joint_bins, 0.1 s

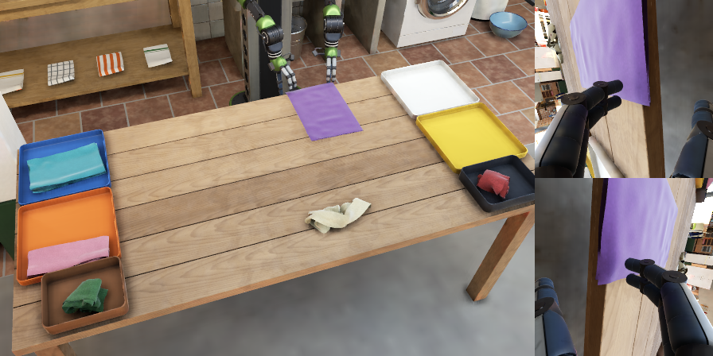R joints -14 -3 74 1 -59 -6, 522 -97 33, 74 26 -62, 58 21 79, 90, tips 0 -97 132, 12 10 146, -12 9 146. L joints -15 -2 73 1 -59 -7, 526 91 33, 74 -28 -62, -58 22 -79, 90, tips 0 97 133, 12 -10 147, -12 -10 147. Torso joints 811. Base. Camera 2173 -738 1393, -64 21 -74, 31 95 0

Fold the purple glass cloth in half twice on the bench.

128 130 122 128 132 128 181 128 128 128 128 128 128 128 128 128 129 130 122 128 132 127 180 128 128 128 128 128 128 128 128 128 128 128 128 128
